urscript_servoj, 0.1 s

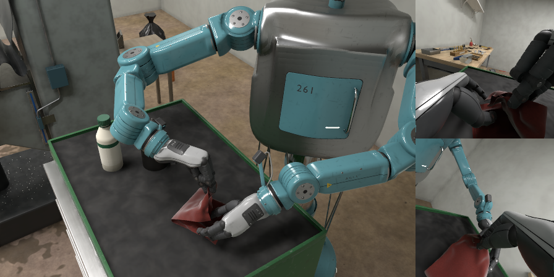R joints 58 63 -54 92 131 -60 -70, 474 -236 91, 9 43 -90, 19 88 44, 0, tips 15 43 126, 17 57 127, 6 45 63. L joints 69 -3 -83 63 53 -25 77, 523 -226 30, -19 -76 -62, -97 24 -1, 19, tips 15 -23 124, 15 -71 125, 7 -43 74. Torso joints 360. Camera 1059 -100 687, -78 -18 -61, -23 97 0
servoj([1.0042, 1.1055, -0.9412, 1.6099, 2.2860, -1.0507, -1.2139]) # right
rq_move(255) # right
set_thumb([0.015, 0.043, 0.126]) # right
set_index([0.017, 0.057, 0.127]) # right
set_middle([0.006, 0.045, 0.063]) # right
servoj([1.2090, -0.0451, -1.4493, 1.1079, 0.9186, -0.4407, 1.3427]) # left
rq_move(205) # left
set_thumb([0.015, -0.023, 0.124]) # left
set_index([0.015, -0.071, 0.125]) # left
set_middle([0.007, -0.043, 0.074]) # left
set_torso([0.360])

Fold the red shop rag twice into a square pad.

servoj([0.9937, 1.0892, -0.9456, 1.6111, 2.2736, -1.0310, -1.2180]) # right
rq_move(254) # right
set_thumb([0.016, 0.060, 0.120]) # right
set_index([0.019, 0.039, 0.121]) # right
set_middle([0.006, 0.045, 0.064]) # right
servoj([1.2195, -0.0505, -1.4551, 1.0869, 0.9581, -0.4324, 1.3167]) # left
set_index([0.015, -0.070, 0.125]) # left
set_middle([0.007, -0.043, 0.073]) # left
